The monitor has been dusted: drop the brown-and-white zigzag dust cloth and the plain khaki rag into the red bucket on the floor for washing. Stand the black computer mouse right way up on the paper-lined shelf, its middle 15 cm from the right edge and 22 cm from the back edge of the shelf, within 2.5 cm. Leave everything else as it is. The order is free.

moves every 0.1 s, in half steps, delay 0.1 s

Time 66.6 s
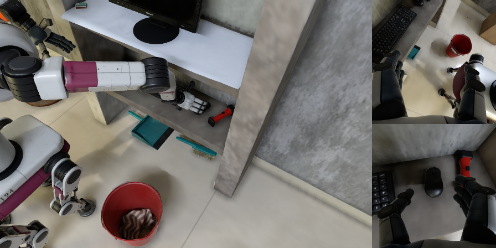C552 R522748477555570546572488432086t500447645i523551647m500551647r477551647e478641408 L369686487564572475482482403126t500576645i523426647m500426647r477426647e264610527

R503504503
hold
R500500500
R500502500t500503500i500497500m500497500r500497500
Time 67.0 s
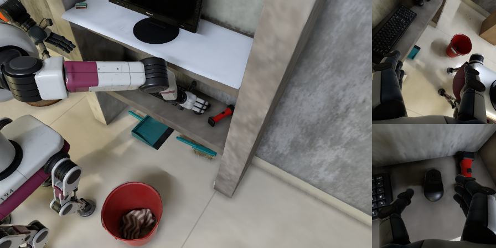C552 R523749478555570546572488432086t500447645i523551647m500551647r477551647e478642408 L369686487564572475482482403126t500576645i523426647m500426647r477426647e264610527

R505512503t500508500
R510522507t500503500
R516536512502500499500t500510500i500495500m500496500r500496500
R520542517502498499500t500498500i500499500m500499500r500499500
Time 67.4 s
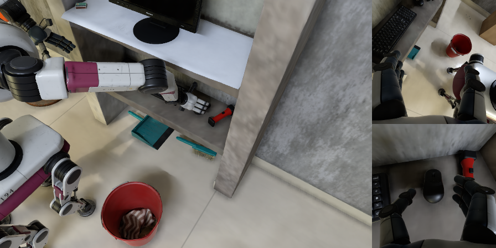C552 R525754480555570546572488432076t500454645i523547647m500547647r477547647e476647411 L369686487564572475482482403126t500576645i523426647m500426647r477426647e264610527

R518542513t500506500i500496500m500496500r500496500
R517534514501498498500t500496500i500502500m500501500r500501500
R513526509
R508520506
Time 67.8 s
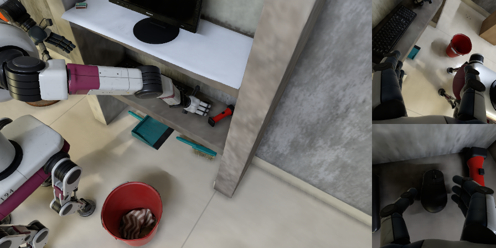C552 R528761482555569547573488433076t500453645i523547647m500547647r477547647e472657414 L369686487564572475482482403126t500576645i523426647m500426647r477426647e264610527

R503510503i500501500
hold
hold
hold
Rt500521500m500483500r500483500
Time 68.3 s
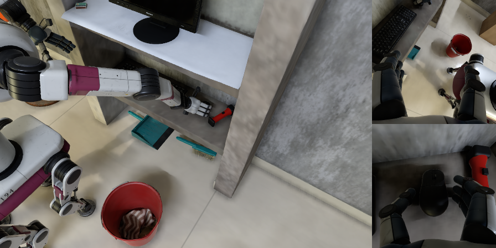C552 R529762483555569547573488433079t500451645i523548647m500548647r477547647e470658415 L369686487564572475482482403126t500576645i523426647m500426647r477426647e264610527

Rt500522502m500487502r500488502
Rt500523501m500486501r500486501
Rt500521500m500487500r500486500
Rt500524498m500484499r500484499
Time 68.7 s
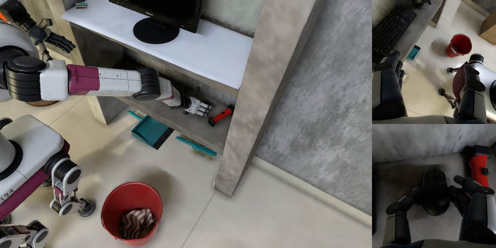C552 R529762483555569547573488433054t500466648i523548647m500538649r477538649e471658415 L369686487564572475482482403126t500576645i523426647m500426647r477426647e264610527

Rt500523497
hold
Rm500482498r500483498
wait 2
R496490495 L500500500
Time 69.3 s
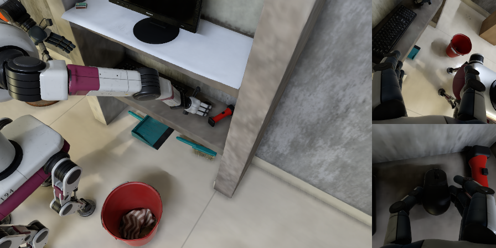C552 R529762483555569547573488433054t500468649i523548647m500539649r477539649e471658415 L369686487564572475482482403126t500576645i523426647m500426647r477426647e264610527

R492478488
R484462475
R474458462
R469462453
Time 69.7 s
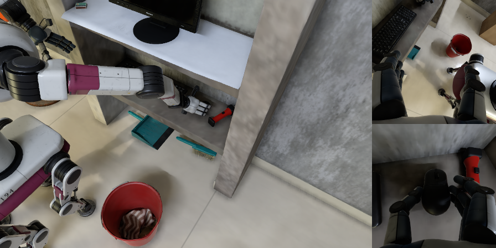C552 R525755477555569547573488433054t500468649i523548647m500539649r477539649e476649408 L369686487564572475482482403126t500576645i523426647m500426647r477426647e264610527

R468468449
R470476455
R475484464
R486492479
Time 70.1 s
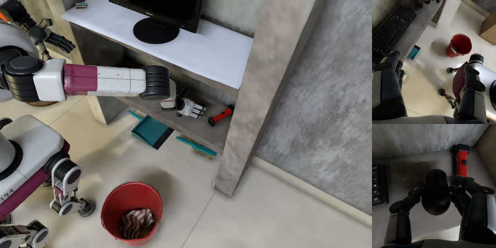C552 R519750468555569547573488433054t500468649i523548647m500539649r477539649e480642399 L369686487564572475482482403126t500576645i523426647m500426647r477426647e264610527

hold
hold
hold
R492496486
R483490470
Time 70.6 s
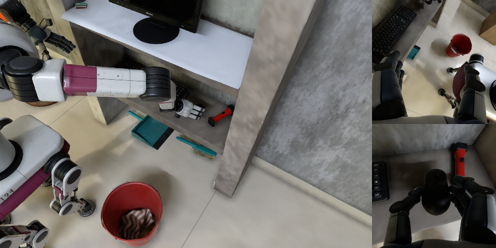C552 R518749466555569547573488433054t500468649i523548647m500539649r477539649e481642397 L369686487564572475482482403126t500576645i523426647m500426647r477426647e264610527

R478480452500502500500
R474470441500504500500e508478435
R475456430500508500500
R478442423500510500500
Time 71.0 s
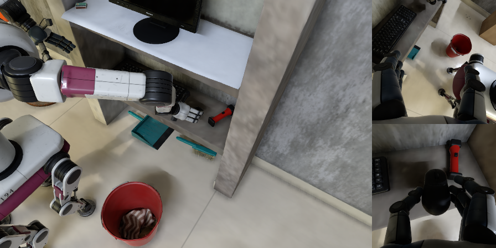C552 R514744456556569546572488431054t500468649i523548647m500539649r477539649e483636384 L369686487564572475482482403126t500576645i523426647m500426647r477426647e264609527

R481434420500512500500
R483428420501514502500
R488424422501516502500
R493422425500516500500
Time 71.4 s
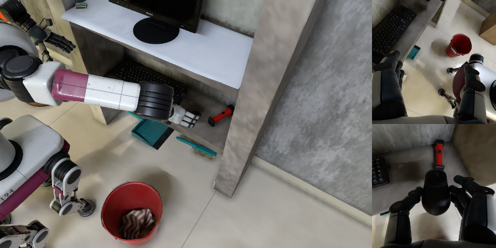C552 R510730439560569541565488425054t500468649i523548647m500539649r477539649e480629361 L369686487564572475482482403126t500576645i523426647m500426647r477426647e264610527

R493420427500514500500
R494416429500514500500
R495414433500512500500e418536370
R496412437500508500500e415536394
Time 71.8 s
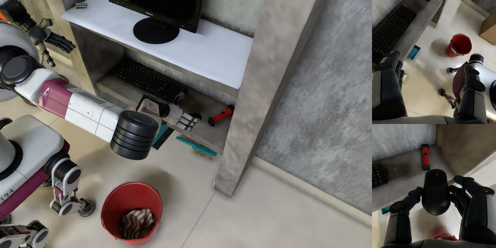C552 R508713424563570534557488418054t500468649i523548647m500539649r477539649e466633332 L369686487564572475482482403126t500576645i523426647m500426647r477426647e264609527

R499408440500504500500
R500404444
R501402448500500500500
R501400452502496501500
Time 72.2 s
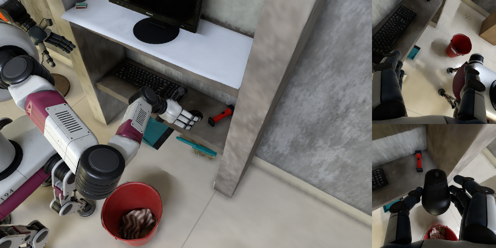C552 R507693411564570533555489417054t500468649i523548647m500539649r477539649e449637315 L369686487564572475482482403126t500576645i523426647m500426647r477426647e265609527

R502398456502492501500
R503394460502490499500
R503394468502488499500
R505392476502486499500e478496488
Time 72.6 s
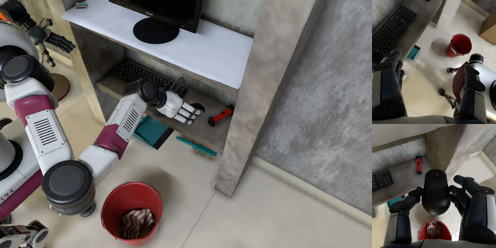C552 R507671403561570537560490420054t500468649i523548647m500539649r477539649e438635308 L369686487564572475482482403126t500576645i523426647m500426647r477426647e264609527

R511390486502482499500e498498501
R517392501502480499500
R525400528502480499500
R532412553500480500500
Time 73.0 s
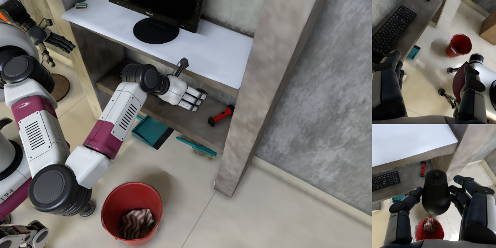C552 R510649401556569546569491429054t500468649i523548647m500539649r477539649e442633310 L369686487564572475482482403126t500576645i523426647m500426647r477426647e264610527

R536436575499480498500
R539458591499482498500
R539476599499484496500
R538488601499486496500
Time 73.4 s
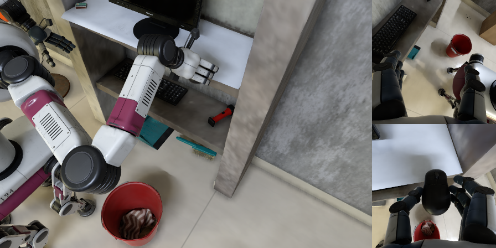C552 R517637418549570552579491439054t500468649i523548647m500539649r477538649e459628323 L369686487564572475482482403126t500576645i523426647m500426647r477426647e264610527

R537500599501488496500
R538510593501490498500
R534520580499492498500
R528526567499492498500
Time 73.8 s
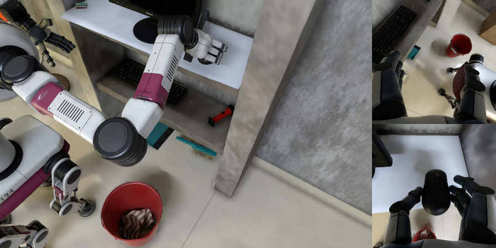C552 R525637438545569556584489447054t500468649i523548647m500539649r477538649e471624338 L369686487564572475482482403126t500576645i523426647m500426647r477426647e264610527

R523532551
R519534538501498498500
R516532525
R509526516
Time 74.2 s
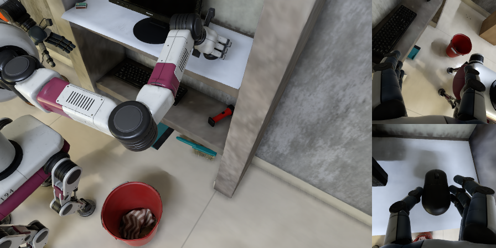C552 R530645449543569558586488450054t500468649i523548647m500539649r477538649e474623344 L369686487564572475482482403126t500576645i523426647m500426647r477426647e264610527

R504516507
hold
hold
hold
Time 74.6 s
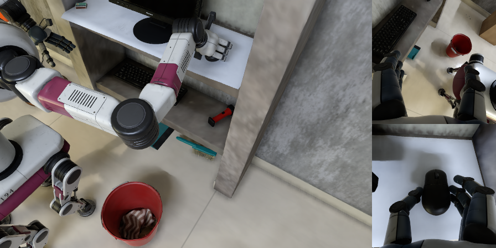C552 R530647450544569558585488449054t500468649i523548647m500539649r477538649e474623345 L369686487564572475482482403126t500576645i523426647m500426647r477426647e264610527

R500502500
R500506500
R500508500
R499510498
R499510498
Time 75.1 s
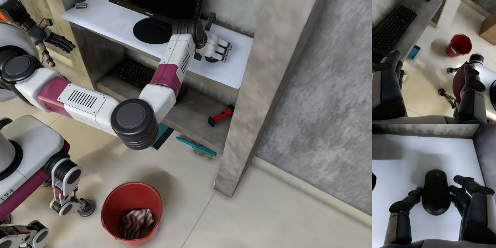C552 R530648450544569558585488449054t500468649i523548647m500539649r477538649e474624344 L369686487564572475482482403126t500576645i523426647m500426647r477426647e264610527

R500510500
R500508500
R500510500
R500500500
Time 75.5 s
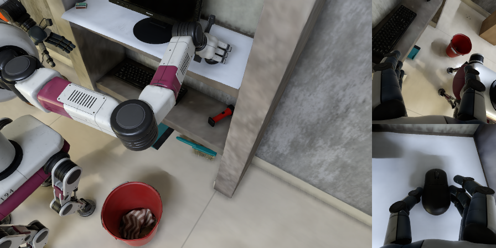C552 R530649450544568558585488449054t500468649i523548647m500539649r477538649e474624344 L369686487564572475482482403126t500576645i523426647m500426647r477426647e264610527

R500502500
hold
R500502500
hold
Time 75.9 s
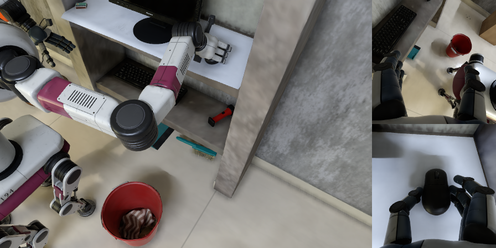C552 R530649450544569558585488449054t500468649i523548647m500539649r477538649e474624344 L369686487564572475482482403126t500576645i523426647m500426647r477426647e264610527

hold
Rt500517497m500485499r500486499
R501504502t500506499m500494500r500495500
Rt500499500i500501500m500501500r500501500
Rt500498500i500502500m500502500r500502500
R502502499t500497500i500504500m500503500r500504500
Rt500496499i500505500m500504500r500504500
